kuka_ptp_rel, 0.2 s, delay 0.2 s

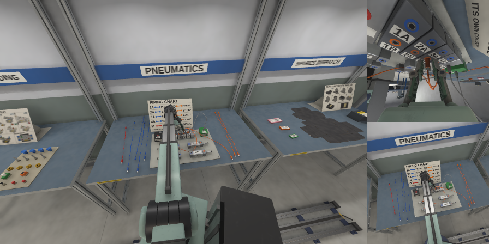R joints 69 84 146 148 -29 -104 123, 191 -668 81, -55 15 -82, -25 -97 0, 22. Torso joints 712. Base. Camera -22 88 852, 20 -74 -65, -96 -27 0

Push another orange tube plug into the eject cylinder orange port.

PTP_REL {A1 -0.58, A2 0.87, A3 2.2, A4 2.2, A5 0.06, A6 -1.06, A7 0.08}
GRIP(24.5)
